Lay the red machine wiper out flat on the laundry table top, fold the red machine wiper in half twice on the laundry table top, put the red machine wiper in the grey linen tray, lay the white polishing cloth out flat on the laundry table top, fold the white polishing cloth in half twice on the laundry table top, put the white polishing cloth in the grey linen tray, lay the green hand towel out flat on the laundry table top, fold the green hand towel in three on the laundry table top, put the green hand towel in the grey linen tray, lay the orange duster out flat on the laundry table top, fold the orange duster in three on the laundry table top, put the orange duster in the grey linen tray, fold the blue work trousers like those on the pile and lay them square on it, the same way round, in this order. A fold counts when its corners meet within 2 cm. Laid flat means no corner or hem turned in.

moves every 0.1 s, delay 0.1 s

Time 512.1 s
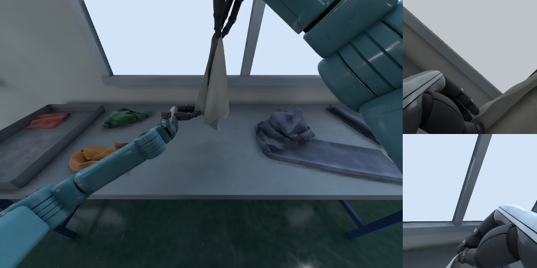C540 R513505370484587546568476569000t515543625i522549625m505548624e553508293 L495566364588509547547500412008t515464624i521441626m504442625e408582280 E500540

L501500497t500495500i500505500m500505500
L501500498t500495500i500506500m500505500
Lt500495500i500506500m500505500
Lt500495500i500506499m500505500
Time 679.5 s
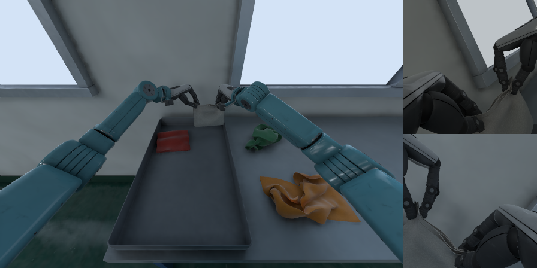C540 R519571390477585547483449584000t515535626i521549625m503548626e581563294 L493571390557580522457551426000t516462625i522448626m507450627e430561297 E500540

R500521500504505498500 L500522500503499499500
R500522493504504498500 L499524493
R500522491503504498500 L498524491502499499500
R500522487503503498500e505518490 L498524487502500498500
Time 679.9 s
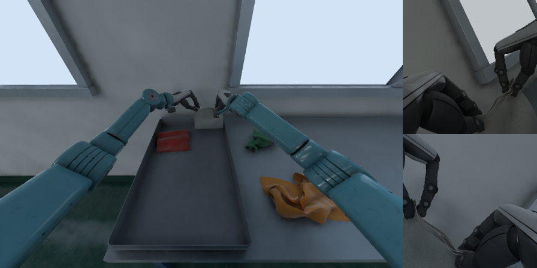C540 R519579393483583553487445583000t515535626i521549625m503548626e577569293 L493579393558577525458555428000t516462625i522448626m507450627e433564297 E500540

R500521483503503499500e508518489 L498523483503500499500
R501520482503503500500 L498522482503500499500
R501520483503502500500 L499523482503500498500e484523485
R500521483503502499500 L499523483503500498500e486521484
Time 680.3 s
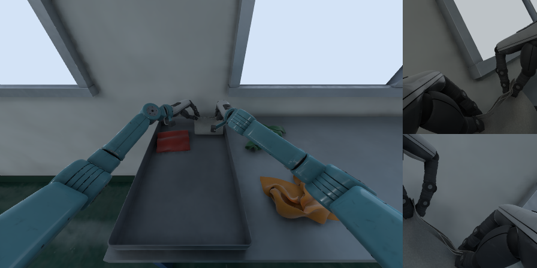C540 R519588386486581558491441580000t515535626i521549625m503548626e580579288 L493588386560575529460559430000t516462625i522448626m507450627e426577290 E500540

R500521482503502499500 L499521483502500499500e490521484
R500519484503501499500 L500519484502500499500e493520485
R499516486 L500517486503500498500e494517486
R498514487501500500500 L499515487503500498500
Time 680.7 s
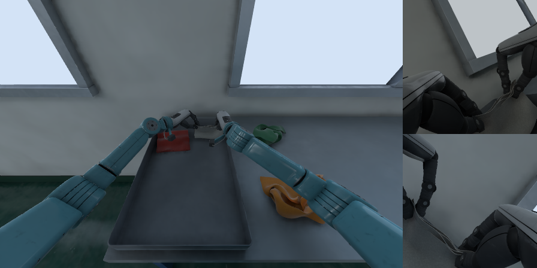C540 R519596379488578561492438578000t515535626i521549625m503548626e582585282 L493596379561572532461563432000t516462625i522448626m507450627e423585284 E500540

R499514487501500500500t503531487i498482491m502490494 L499514487503500498500
R500514487502500500500t502524491i498487494m502492496 L500514487
R500514487t501520494i499489496m503494497 L500514487502500499500
R500512488500501499500 L499512487502498500500
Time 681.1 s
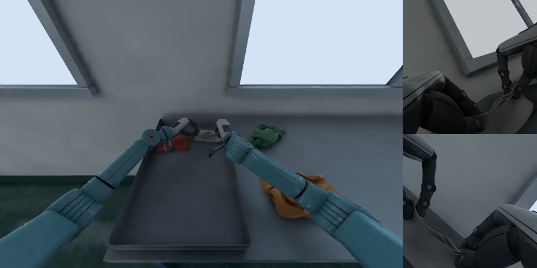C540 R519601374488577563492436577000t516535626i522548625m502549626e583589279 L493602375563570534463566435000t516462625i522448626m507450627e421590280 E500540

R500510489498503498500 L500510487502497500500
R499508489498503498500 L500509488502497501500
R499509490498503498500t501520493 L500508488502497501500
R500507491 L500506490501498500500
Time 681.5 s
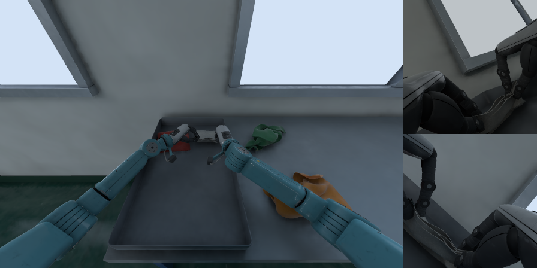C540 R519606369492578562493438578000t516535626i522548625m505549627e582593275 L493606369561569539465568435000t516462625i522448626m507450627e418595273 E500540

R500505493499502499500 L500505492
R500505494500502499500 L500506493
R499504494500502499500 L500506493
Rt501522493m500492496
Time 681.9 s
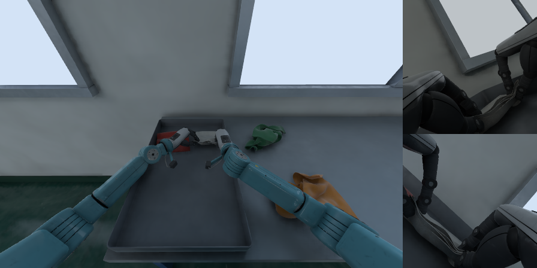C540 R519608366494579562494438578000t516535626i522548625m505549627e582594274 L493607366561568541466569436000t516462625i522448626m507450627e417596271 E500540

R500503499t501525491i497488494m500491495
Rt502528489i497486493m501490494
Rt502531488i496485493m501489494
Rt503533486i496483492
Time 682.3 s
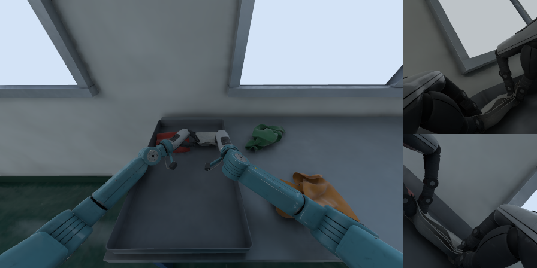C540 R519608365495578562495438578000t516535626i522548625m505550627e582595273 L493608365561568541466569436000t516462625i522448626m507450627e417597271 E500540

Rt503535484i496480490m501487493
hold
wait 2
L499505499499500501500
R500503499498500499500 L500504497495498504500
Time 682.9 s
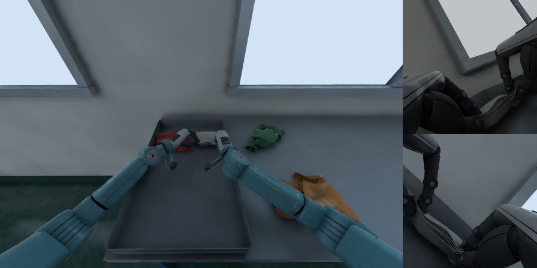C540 R519608365495578562495438578000t515536626i522548625m502548626e582595273 L493607365561568541466569436000t516462625i522448626m507450627e417597271 E500540

R500503497 L500503496491496508500
R500503497497500499500 L501501497490495509500
R501503497497500500500 L501500497490495509500
R501503497 L500500498493496506500
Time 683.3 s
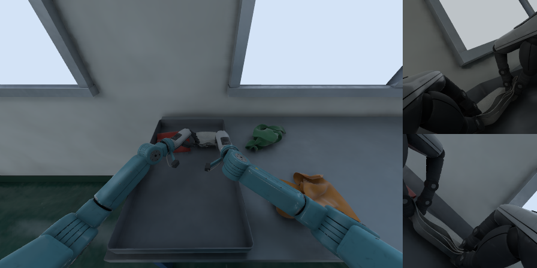C540 R519608364496580560494439579000t515536626i522548625m502548626e582595273 L493608364553577537464560428000t516462626i522448626m507449627e421599270 E500540

hold
hold
hold
R500502502m503489493 L500501502i497519491
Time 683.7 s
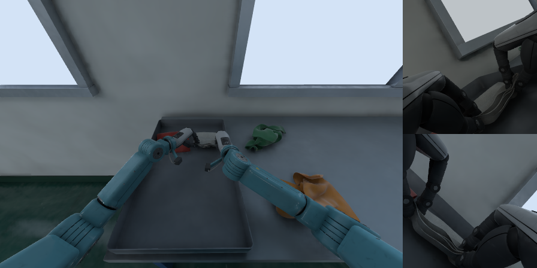C540 R519608363495580560494440580000t515536626i522548625m502548626e583595273 L493608363548581534463553424000t516462626i522448626m507449628e423599270 E500540

R500501503t503528489i497486493m503492495 L501500503t502474489i497515493m498511493
R500500504t501512496i499500499m501502498 L502500504t500491496i499502498m498500497
R500500505t499506498i499503500m499502498 L503500504t500496499i501500500m499498498
R499498505t499499499i499509500m500508499 L503499504t500503499i504494500m501491499
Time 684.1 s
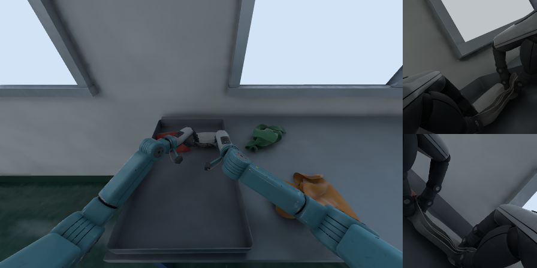C540 R519608364496581559494441580000t516538625i522552626m504552626e582594274 L494608364547581534463553424001t516462625i520446626m504447626e424599271 E500540

R499497502t499501499i499504500m500504500e500495505 L502498503t500500499i502498499m500495499
R499498495t500495499i498509499m500509499 L500499496t499506499i501492499m500491499
R500499487t500498500i499503500m500503500 L498499488t500502500i500497500m500498500
R500500483t500493500i500507500m500506500 L497499484t500507500i500493500m500494500
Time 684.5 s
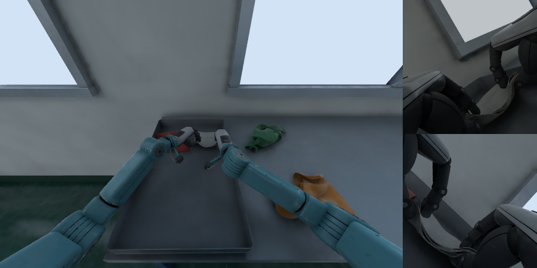C540 R519607363496581559494441580009t515536624i520559625m504560625e582594274 L494608364547581534463553424010t515465624i522440625m504440625e425599271 E500540

R500498483499500500500t500496500i501503500m500502500 L497498483t500504500i499497500m500498500
R499489486497499500500t500491500i501507500m500507500 L495489486498500501500t500509500i500492500m500492500
R498479489495497501500t500497500i500502500m500502500 L494479489496500502500t500503500i500498500m500498500
R497473490494496501500t500494500i500506500m500506500 L493473490496500502500t500507500i500494500m500494500
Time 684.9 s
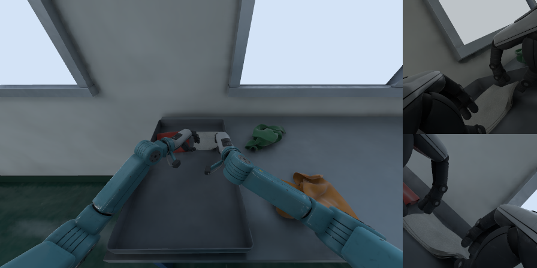C540 R518602356494583556493444582023t515528624i521566625m504566625e585594273 L492603357546583532463551422025t515473624i521433625m504433625e421600268 E500540

R496474490493495501500t500498500i500502500m500502500 L493473490496500502500t500502500i500498500m500498500
R496473490493495501500t500492500i500507500m500508500e505485513 L493473489495500502500t500507500i500493500m500492500
R497475491493496501500t500492500i500507500m500507500e504485513 L494475490496501502500t500506500i500494500
R498484494 L497485494497501502500
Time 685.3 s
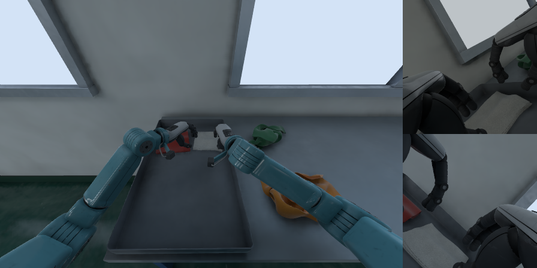C540 R517592352489588547488452587036t515521624i521572625m504573625e587588278 L489592352544586527461545420037t515479624i521427625m504427625e419597271 E500540

R499494498498499501500 L499495498499500501500
hold
R500501500500500500500
hold
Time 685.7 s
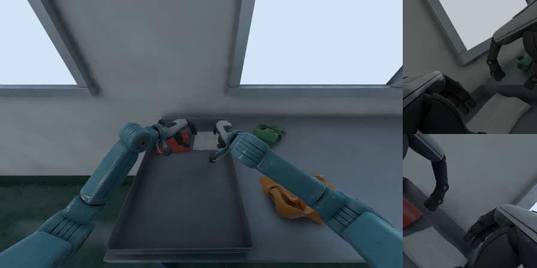C540 R516590351488588546488453587042t515518624i521575625m504575625e587587278 L489590351543586526461544419041t515481624i521425625m504425625e418596271 E500540

hold
R500498500 L500498500
R500492500e492502494 L501492500e499491500
R500484500e486499488 L501484499e499482498
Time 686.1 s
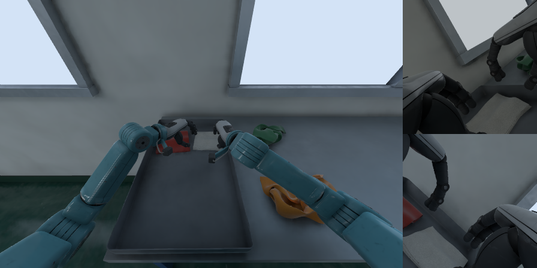C540 R516590351488588546488453587042t515518624i521575625m504575625e587587279 L489590351543586526461544419041t515481624i521425625m504425625e419597272 E500540

R500477499501500500500e485493486 L500477499e499475497
R500473499e485488488 L500473499e500473498
R500473500e486486490 L500473500500500500500e501473498
R500476500e489484491 L500476500e501474497
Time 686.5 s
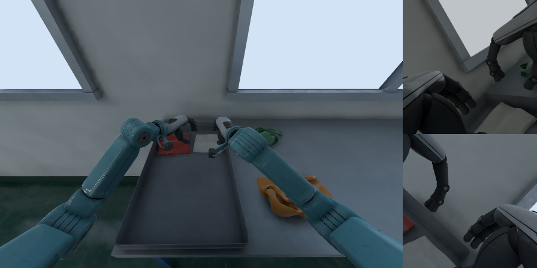C540 R516588355488588546488452587042t515518624i521575625m504575625e581594278 L489588355543586526461544419041t515481624i521425625m504425625e418596275 E500540

R500479500e491483491 L500479500e501475496
R500480500e492482491 L500480500e501476496
R500480500e492482492 L500479500e501476496
R500479500e492482492 L500480500e501476496
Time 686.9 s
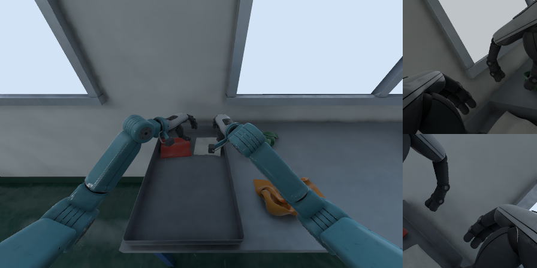C540 R516588359488588546488452587042t515518624i521575625m504575625e576596278 L489588359543586526461544419041t515481624i521425625m504425625e419594278 E500540

R500480500e492482492 L500480500e501476496
R500481500e491482492 L500481501e501476497
R500480501e489483492 L500481501e502476497
R500484501e489484490 L500483501e502478496
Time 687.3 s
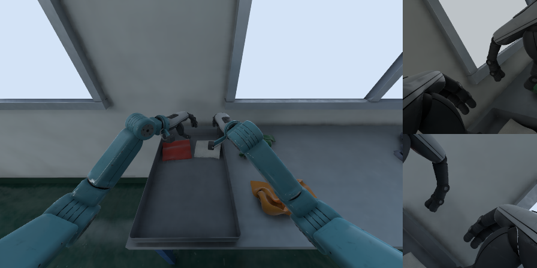C540 R516588362488588546488452587042t515518624i521575625m504575625e573597278 L489589363543586526461544419041t515481624i521425625m504425625e419593280 E500540

R500489500e489488489 L500489500e502482495
R500497500499500500500e491496492 L500497500
Re494501497
hold
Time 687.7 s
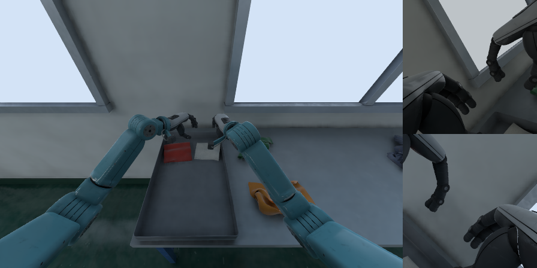C540 R516591364488588545488453588042t515518624i521575625m504575625e568599277 L489592365543586526461544419041t515481624i521425625m504425625e420592280 E500540

hold
L500498500500500500500
hold
B500497500
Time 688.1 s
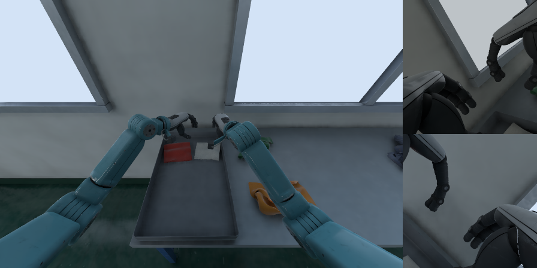C540 R516591364488588546488453588042t515518624i521575625m504575625e568599277 L489591365543586526461544419041t515481624i521425625m504425625e420592281 E500540

B500489500
B500478500
B500467500
B499457500
